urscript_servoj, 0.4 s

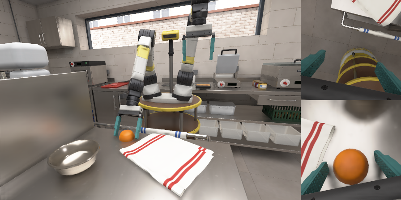R joints -31 43 -26 110 -25 -3 37, 718 -57 897, 59 1 -81, 2 -100 0, 100. L joints 0 6 -5 85 -9 88 -4, 511 251 1240, 0 0 -100, 0 -100 0, 110. Camera 1265 266 1232, -91 -32 -26, -32 95 -4
servoj([-0.5467, 0.7433, -0.4619, 1.9133, -0.4289, -0.0544, 0.6485]) # right
rq_move(23) # right
servoj([-0.0026, 0.1058, -0.0794, 1.4846, -0.1511, 1.5385, -0.0725]) # left
rq_move(0) # left

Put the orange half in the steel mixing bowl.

servoj([-0.5443, 0.7422, -0.4593, 1.9115, -0.4302, -0.0498, 0.6476]) # right
rq_move(116) # right
